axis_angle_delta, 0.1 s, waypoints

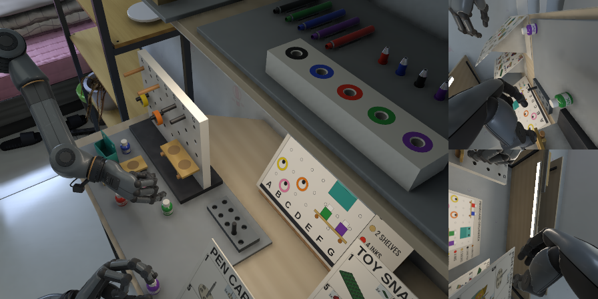R 488 -360 179, 79 -61 -1, 40 50 77, 27, tips 17 25 123, 26 69 125, 6 68 125, -13 40 67. L 599 -80 123, 89 12 -45, -15 99 -4, 29, tips 17 -15 124, 26 -77 125, 6 -44 75, -13 -40 67. Camera 476 -727 921, 30 62 -73, 90 -44 0

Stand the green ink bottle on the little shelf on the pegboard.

right position: 0.0 0.1 0.0; rotation: -0.16 -0.16 0.97 0.3; gripper: 2.7; thumb: 0.0 -0.1 0.0; index: 0.0 0.0 0.0; middle: 0.0 0.0 0.0; ring: 0.0 0.1 -0.1
left position: -0.2 -0.6 -1.6; rotation: -0.81 0.57 0.12 4.7; thumb: 0.0 -0.1 0.0; index: 0.0 0.0 0.0; middle: 0.0 0.0 0.0; ring: 0.0 0.0 0.0
